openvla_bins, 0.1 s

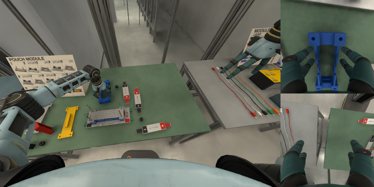R 440 -100 415, 0 58 82, -97 20 -14, 112, tips 19 -66 131, 19 66 131, -19 66 131, -19 -66 131. L -275 7 709, 0 58 82, -97 19 -13, 70, tips 19 43 131, 19 -43 131, -19 -43 131, -19 43 131. Base. Head 0 54. Camera 620, 0 -58 -81

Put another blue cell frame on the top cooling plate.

128 128 128 128 128 128 255 128 128 128 128 128 128 128 128 128 128 128 128 128 128 128 128 128 128 136 128 127 128 128 128 128 128 128 128 128 128 128 128 128 128 128 128
